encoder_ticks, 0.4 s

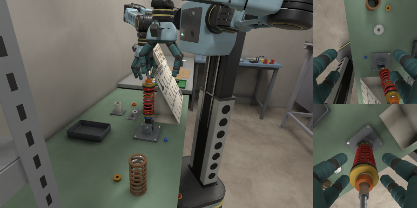R joints 95 10 -100 105 -88 80 72, 351 48 303, 0 0 -100, -93 -38 0, 48, tips 19 -32 131, 19 32 131, -19 32 131, -19 -32 131. L joints 101 84 -89 126 -82 98 8, 370 326 392, 0 0 -100, 83 -56 0, 77, tips 19 47 131, 19 -47 131, -19 -47 131, -19 47 131. Torso joints 807. Base. Camera 550 828 511, -29 -87 -40, -95 31 3
3130,2164,915,3248,1050,2959,2872,48,19,-32,131,19,32,131,-19,32,131,-19,-32,131,3194,3001,1030,3478,1110,3166,2144,77,19,47,131,19,-47,131,-19,-47,131,-19,47,131,807,0,0,2048

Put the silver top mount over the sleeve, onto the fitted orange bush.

3180,2391,937,3371,1092,3001,2765,48,19,-32,131,19,32,131,-19,32,132,-19,-31,131,3132,2912,1002,3497,1057,3090,2057,65,19,40,131,19,-41,131,-19,-41,131,-19,40,131,808,0,0,2048
